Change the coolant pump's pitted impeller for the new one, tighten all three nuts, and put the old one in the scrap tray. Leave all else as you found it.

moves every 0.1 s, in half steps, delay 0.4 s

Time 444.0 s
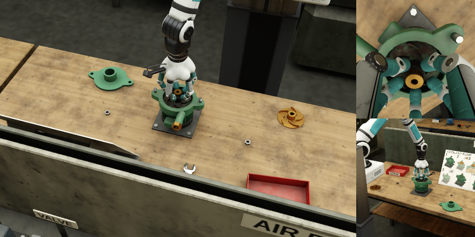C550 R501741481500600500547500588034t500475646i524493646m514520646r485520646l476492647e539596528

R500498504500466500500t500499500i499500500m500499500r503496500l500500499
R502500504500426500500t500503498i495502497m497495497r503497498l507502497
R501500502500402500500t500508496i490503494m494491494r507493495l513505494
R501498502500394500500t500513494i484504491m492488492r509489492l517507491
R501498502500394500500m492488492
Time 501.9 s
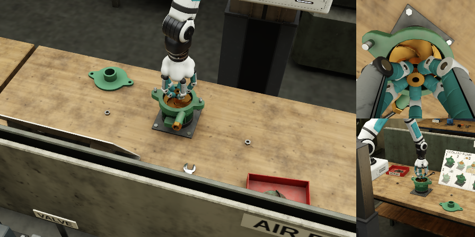C550 R502740480500600500575500434020t500481647i518493647m511514647r490514647l483494646e537591521

R501502502500608500500
R501502502500608500500
R503502501500606500500
R504502503498606501500
R502502504498606501500
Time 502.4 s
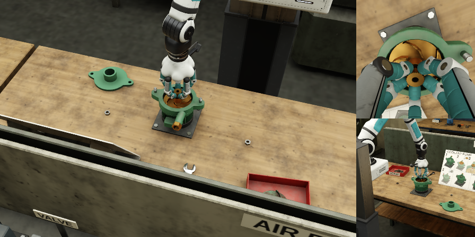C550 R502740480500600500487500401020t500481647i518494647m510514647r489513647l482494646e537591521

R502502504499606498500
R504502503499606498500t499514492i486504492m490484490r513486489l512504494
R504502503500608500500
R503502501500608500500
R503502501500606500500
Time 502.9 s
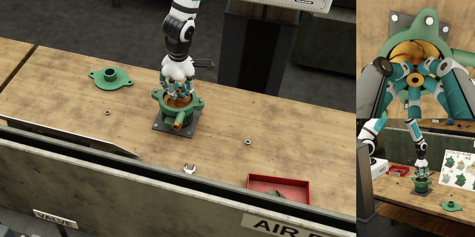C550 R501740481499600500410500457020t500481647i517494646m510514647r488513647l482494647e537591521

R503502501500606500500
R503502501500606500500
R503502501500606500500
R503502501500606500500
R503502501498608501500
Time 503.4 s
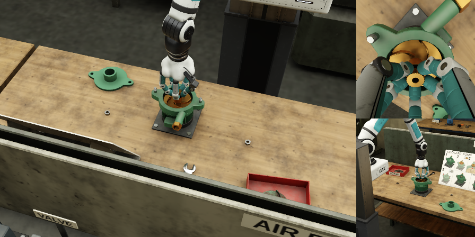C550 R502740481500600500414500552020t500482647i517494646m510515647r489514647l482495647e537591521

R503502501498608501500t499514493m489483489l511502495
R503502501500606500500t499514493
R501502502500598500500t499514493
R500502500500562500500t499514492r511485489
R501502502500524500500t499514492i485505492
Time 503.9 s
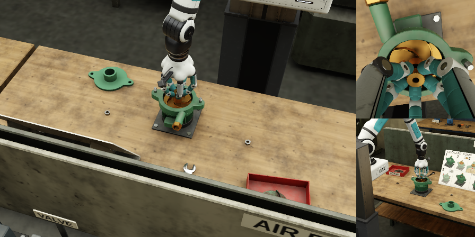C550 R502740481500600500496500600020t500482646i518494646m511514647r489514647l483495646e537591521

Rt499514492
Rt499514493m488484489
Rt499511495i489504495m491488492r509488493l508501496
R501502502500498500500t500504499i496501499m497496498r503496498l503500499
R501500502500496500500t500500499i500500499m501500500r500501500l499500500
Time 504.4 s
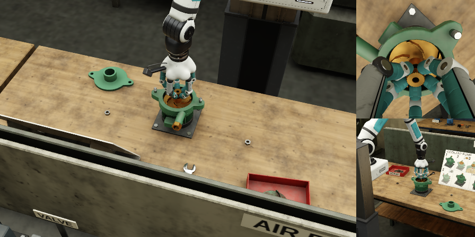C550 R502740481500600500551500586020t500481647i518493647m511514647r490514647l483495647e537591521

R501502502500492500500t500499500i500500499
R501502502500482500500t500499499i500500499m500500499r500500499
R501500502500448500500i501499500m500500499r500500499l499500500
R501498502500412500500t500497500i503499500m502502500r498502500l497499500
R501498502499396498500t500494500i506498500m504506500r496506500l494498500
R500498500499394498500t500496500i504499500m504506499l495498500
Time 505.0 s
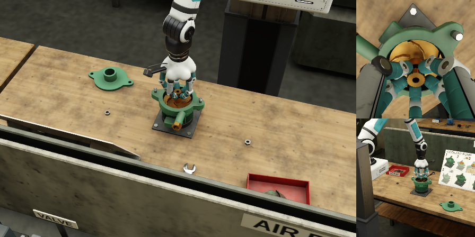C550 R502740481500600500547500588024t500480647i520493647m512516648r488515647l481494647e537591521

R499500503500394500500i502500500m502503499r498504500
R501500502500394500500
R501500502500394500500m499499500
R501498502500394500500
R499498503500394500500
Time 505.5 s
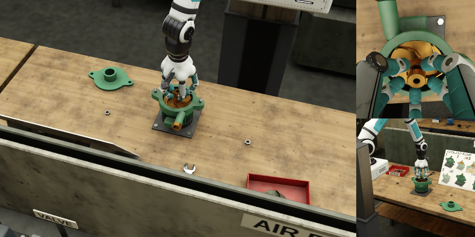C550 R502740480500600500465500594035t500474647i525492647m516521647r485520647l476492647e537591521

R499498503500394500500
R499498503499394498500
R501498502499394498500
R500500500500394500500
R501500502500394500500
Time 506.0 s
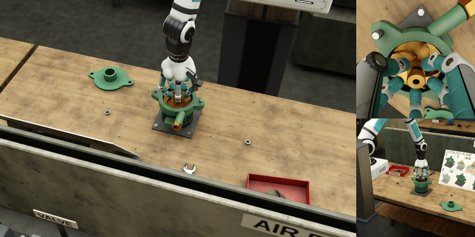C550 R502740481500600500402499522036t500474647i525492647m515520646r485521647l476492647e537591521

R501498502500394500500
R499498503500394500500
R501498502500394500500
R501498502500394500500
R500498500500394500500
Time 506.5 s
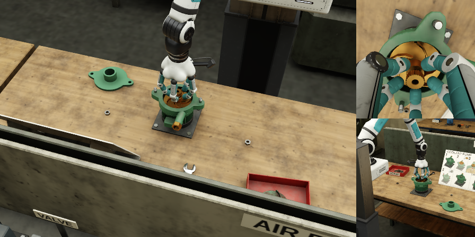C550 R502740481500600500429500430035t500474647i525492647m515520646r485521647l476492647e537591521

R498498501500394500500
R501498502500394500500
R501498502500394500500
R501498502500394500500
R501498502500394500500
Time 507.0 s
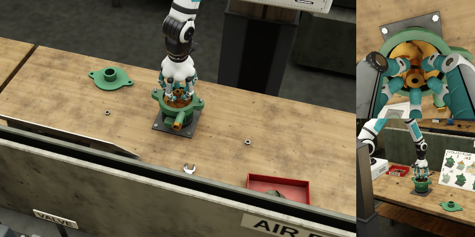C550 R502740480500600500520500402035t500474647i525492647m515520646r485521647l476492647e537591521

R501498502500394500500
R501498502500394500500
R501498502500394500500
R499498503500394500500
R499498503500394500500
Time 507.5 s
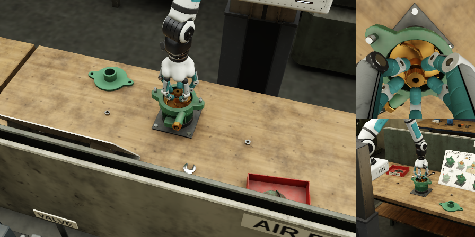C550 R502740480500600500593500464035t500474647i525492647m515520646r485521647l476492647e537591521

R500498504499422498500
R502500504499464498500
R501500502
hold
Rr501499500l501500500
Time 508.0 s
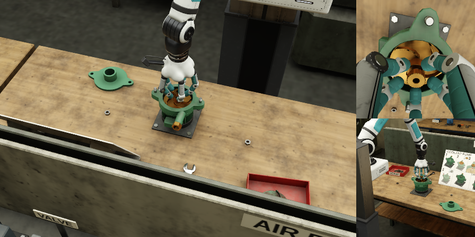C550 R502740480500600501582500557035t500474647i525492647m515520646r485521647l476492647e537591521

R501498502500502500500t500504500i496501500m498497500r503496500l504501500
R501498502500504500500t500505500i495502500m497496500r503495500l505502500
R501498502498504501500t500505500i495502500m497496500r504495500l505502500
R502498504498506501500t500505500i495502500m497496500r504495500l506502500
R500498504500506500500t500505500i495502500m497496500r504495500l506502500
R499498503500508500500t500500499i499500499m497496499r501499499l506502499
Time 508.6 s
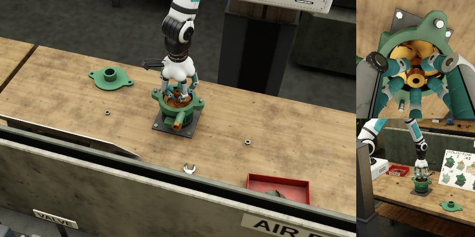C550 R502740481501600500578499563033t500475647i524492647m515520647r486520647l477492647e536591521

R501500502500534500500t500504497i494502496m497496497r504494496l506502496
R501500502500574500500t500509496i489504494m494491494r507489493l511503493
R499500503500598500500t500509496i488505494m493492494l512503493
R499498503500606500500t500509496m493492494r507489493
R501498502500606500500t500510495i487505493m492489493r508487492l515503492
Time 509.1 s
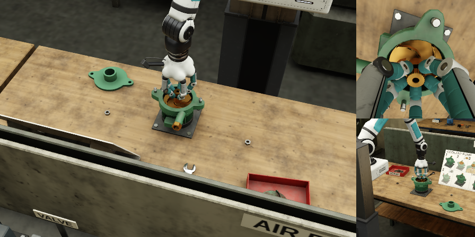C550 R502740481500600500581500559023t500480648i519494648m511516648r489515648l482494648e537591522

R501498502500606500500t500511494i485505492m491488492r509486491l516504491
R501498502500606500500
R501498502500606500500
R501498502500606500500i486505492l516503491
R501498502500606500500
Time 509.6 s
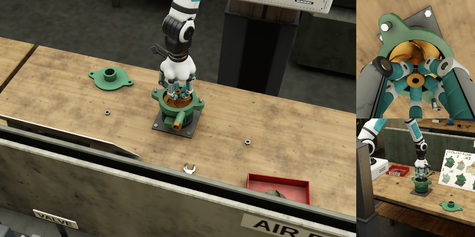C550 R502740480500600500597500478021t500481647i518494646m511515646r490514647l483495647e537591521

R501498502499606498500
R501498502499606498500
R501498502500608500500
R501498502500608500500
R501498502500606500500
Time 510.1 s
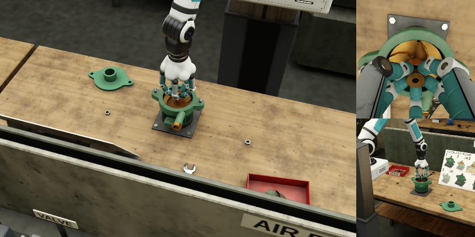C550 R502740481500600500534500406021t500481646i518494646m511515646r490514647l483495647e537591521

R501498502500606500500
R503498501500606500500
R503498501500606500500
R501498502500606500500
R501498502498606501500
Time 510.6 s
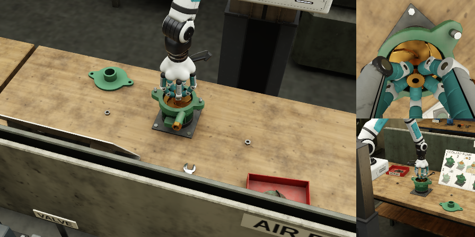C550 R501740481500600500439500420021t500481646i518494646m511515646r490514647l483495647e536591521

R503498501498606501500r508485491
R503498501500606500500
R503498501500606500500
R503498501500606500500
R503498501498606501500
